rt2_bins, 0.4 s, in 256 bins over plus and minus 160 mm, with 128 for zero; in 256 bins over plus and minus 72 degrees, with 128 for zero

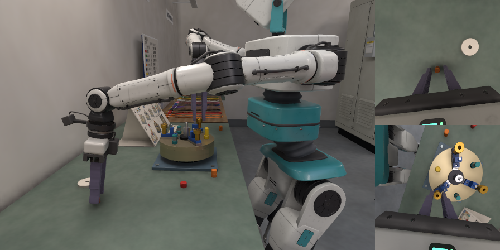R 327 -110 968, 0 0 -100, 100 4 0, 26. L 670 227 846, 15 -1 -99, -4 -100 0, 40. Base. Camera 509 881 1192, -13 -96 -24, -99 14 -1

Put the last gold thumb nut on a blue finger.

0 128 128 128 128 128 51 255 128 128 128 128 128 128 176 128 128 128
